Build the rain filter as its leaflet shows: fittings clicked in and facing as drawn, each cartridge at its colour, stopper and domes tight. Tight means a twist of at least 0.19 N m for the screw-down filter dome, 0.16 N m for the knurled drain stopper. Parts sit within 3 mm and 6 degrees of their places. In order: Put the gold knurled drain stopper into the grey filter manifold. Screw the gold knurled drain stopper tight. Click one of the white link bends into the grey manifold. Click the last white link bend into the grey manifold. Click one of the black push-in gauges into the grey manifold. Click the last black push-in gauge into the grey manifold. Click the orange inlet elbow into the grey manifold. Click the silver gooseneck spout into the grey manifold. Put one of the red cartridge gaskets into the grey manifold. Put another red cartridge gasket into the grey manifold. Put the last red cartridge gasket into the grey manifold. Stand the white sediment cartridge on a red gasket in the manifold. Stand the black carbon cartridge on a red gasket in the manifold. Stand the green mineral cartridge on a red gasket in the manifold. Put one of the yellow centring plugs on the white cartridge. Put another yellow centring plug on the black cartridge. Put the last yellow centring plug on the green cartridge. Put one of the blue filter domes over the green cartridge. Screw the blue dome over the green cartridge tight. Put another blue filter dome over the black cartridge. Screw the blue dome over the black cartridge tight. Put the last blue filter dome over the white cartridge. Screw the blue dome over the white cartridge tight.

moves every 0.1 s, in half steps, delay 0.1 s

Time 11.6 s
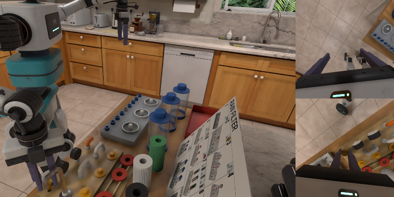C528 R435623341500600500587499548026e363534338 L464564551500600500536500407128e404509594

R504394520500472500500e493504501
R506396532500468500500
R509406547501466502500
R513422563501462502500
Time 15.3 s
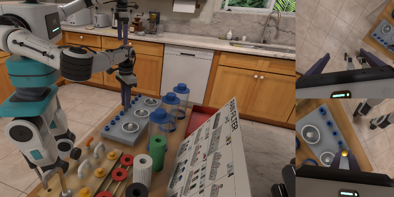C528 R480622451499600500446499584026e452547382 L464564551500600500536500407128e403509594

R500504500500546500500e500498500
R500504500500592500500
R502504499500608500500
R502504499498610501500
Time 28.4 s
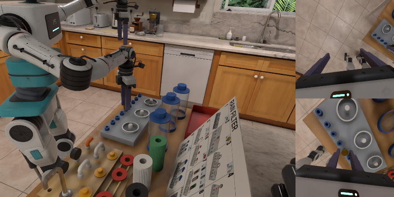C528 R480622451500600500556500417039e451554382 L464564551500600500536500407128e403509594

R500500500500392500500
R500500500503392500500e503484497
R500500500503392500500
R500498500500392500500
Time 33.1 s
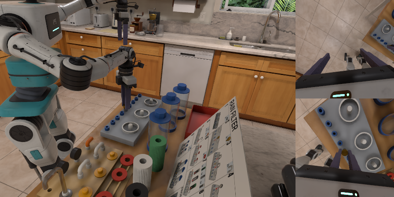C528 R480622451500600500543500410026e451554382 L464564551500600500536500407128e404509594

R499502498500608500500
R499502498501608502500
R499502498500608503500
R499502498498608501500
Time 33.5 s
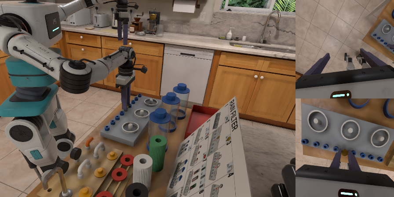C528 R480623451500600500463500407026e450557382 L464564551500600500536500407128e404509594

R499502498500608500500e496510498
R499502498500608500500
R500502500498608501500
R500502500498600501500
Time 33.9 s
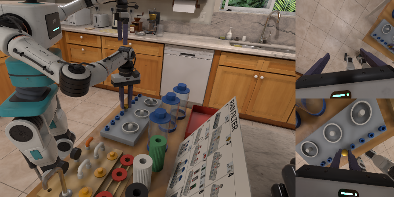C528 R480623451500600500407500463026e449560383 L464564551500600500536500407128e404509594

R500502500500562500500
R500502500500522500500
hold
hold
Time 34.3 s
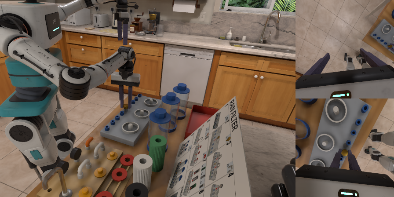C528 R480623451500600500401500511026e448562383 L464564551500600500536500407128e404509594

R500502500500500500515
R500502500500500500513
hold
hold
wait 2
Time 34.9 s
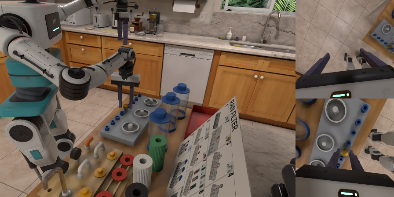C528 R480623451500600500401500511039e448562383 L464564551500600500536500407128e404509594

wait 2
R500500500500460500500
R500500500500420500500e506482498
R500498500500406500500
R500498500500406500500
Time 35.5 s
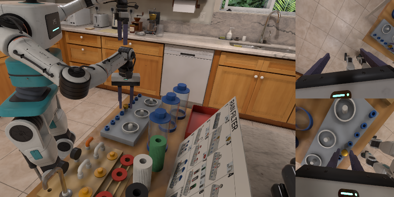C528 R480623451500600500402500481039e449561383 L464564551500600500536500407128e404509594

R500500500501406502500
R502500499501406502500
R500500500500404500500
R500500500500404500500e506482498
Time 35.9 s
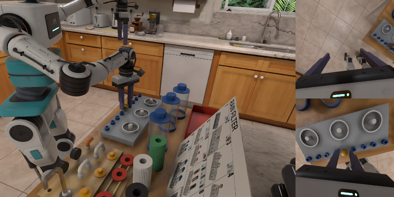C528 R480623451499600500438500422039e449558383 L464564551500600500536500407128e404509594

R500498500500406500500
R500498500502406499500
R500500500502406499500
R500500500500406500500
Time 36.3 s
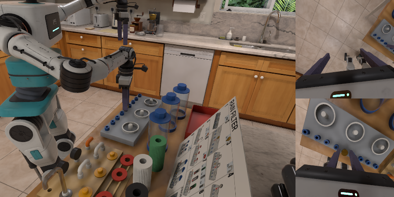C528 R480623451500600500505500400039e450555382 L464564551500600500536500407128e403509594

R500500500500404500500
R500500500500412500500e503486497
R500500500500446500500
R500500500500480500500
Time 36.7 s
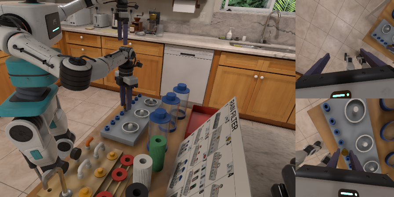C528 R480623451500600500568501427039e451553382 L464564551500600500536500407128e404509594

hold
hold
R500500500500502500461
hold
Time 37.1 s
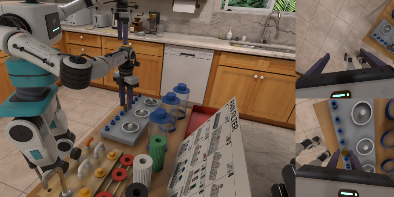C528 R480623451500600500574501433039e451553382 L464564551500600500536500407128e404509594

hold
hold
hold
hold
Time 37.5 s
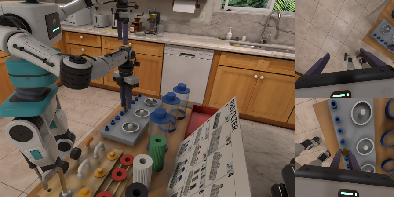C528 R480623451500600500574501433026e451553382 L464564551500600500536500407128e404509594

hold
hold
R500500500500540500500
R500500500500582500500
R500500500498596501500
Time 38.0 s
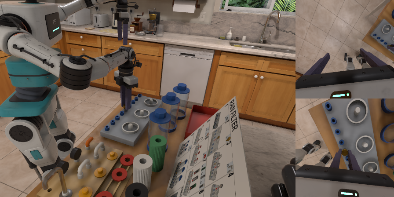C528 R480623451500600500558501419026e451553382 L464564551500600500536500407128e404509594

R500500500498598501500e498506501
R502500499500598500500
R502500499500598500500
R502500499498598501500
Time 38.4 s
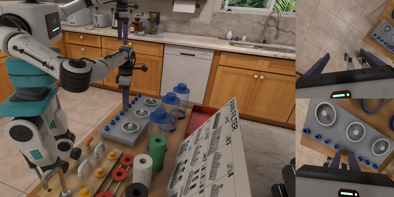C528 R480623451499600501489501401026e450555382 L464564551500600500536500407128e404509594

R502500499498596501500
R502500499497586500500
R502500499497574500500e498504501
R500500497498570501500
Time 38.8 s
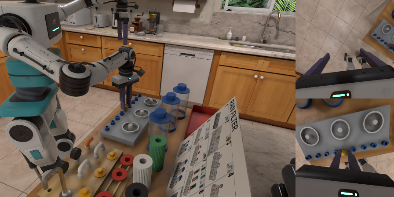C528 R480623451500600501429500430026e449559383 L464564551500600500536500407128e403509594

R500500497498570501500
R500500497498570501500
R500500497498566501500
R500500500500542500500
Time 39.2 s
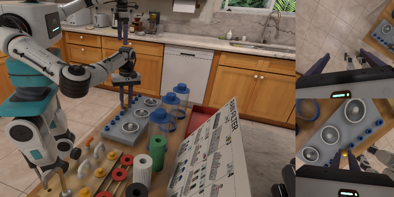C528 R480623451499600501404499474027e449560383 L464564551500600500536500407128e404509594

R500500500499516498500
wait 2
R500500500500502500515
R500500500500502500513
hold
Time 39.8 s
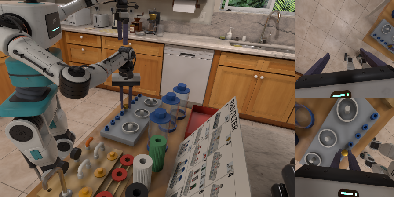C528 R480623451500600500401500485026e448561383 L464564551500600500536500407128e404509594

hold
hold
hold
hold
hold
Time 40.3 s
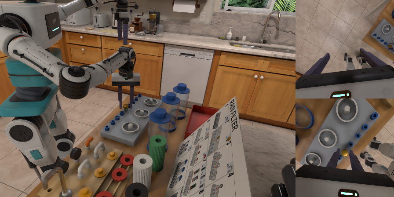C528 R480623451500600500401500486039e448561383 L464564551500600500536500407128e404509594

R498486501500494500500
R500474500500488500500
R499476496500478500500e505482493
R498486491500468500500e502484490
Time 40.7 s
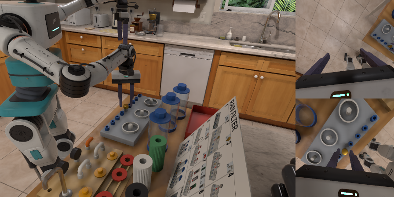C528 R480619451500600500402500479039e449560383 L464564551500600500536500407128e404509594

R498490486500462500500e499486487
R494492481500462500500
R494494478500464500500
R493494474498464501500
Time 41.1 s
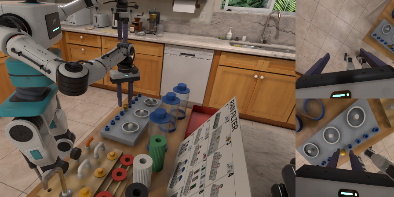C528 R479617448500600500412500453039e449557380 L464564551500600500536500407128e404509594

R492494470498462501500
R494494466500462500500
R493494464500462500500
R490496461500464500500
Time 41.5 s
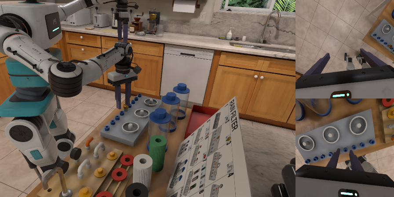C528 R478616441500600500429500430039e446555374 L464564551500600500536500407128e404509594

R490498458500464500500
R490498455500462500500
R489498454498462501500
R489498451498464501500
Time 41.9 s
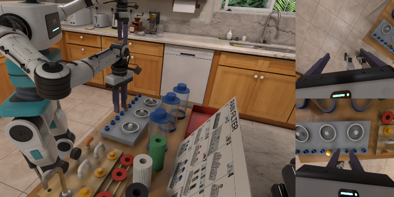C528 R476615432500600500451500413039e441553366 L464564551500600500536500407128e403509594

R488500450500464500500
R488500450500462500500
R488500450501462502500
R489500448498464501500
